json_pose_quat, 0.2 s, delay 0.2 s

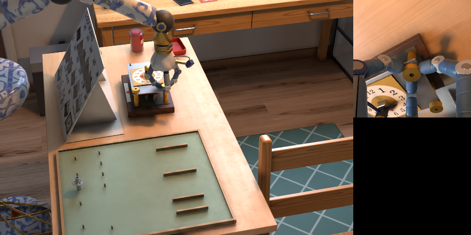R 678 -26 85, 0 0 -100, -86 -51 0, 22, tips 0 -21 132, 17 10 133, -15 8 133. Base. Camera 427 -1663 1183, 14 79 -59, 98 -19 -2
{"arm": {"position": [0.678, -0.026, 0.085], "rotation": [0.000, -0.869, 0.495, 0.000], "gripper": 0.022, "thumb": [0.000, -0.021, 0.132], "index": [0.017, 0.010, 0.133], "middle": [-0.015, 0.008, 0.133]}, "base": [0.000, 0.000, 0.000]}

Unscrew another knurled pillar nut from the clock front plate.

{"arm": {"rotation": [0.000, -0.999, 0.032, 0.000], "gripper": 0.003, "thumb": [0.000, -0.012, 0.127], "index": [0.004, 0.002, 0.124], "middle": [-0.004, 0.002, 0.124]}}
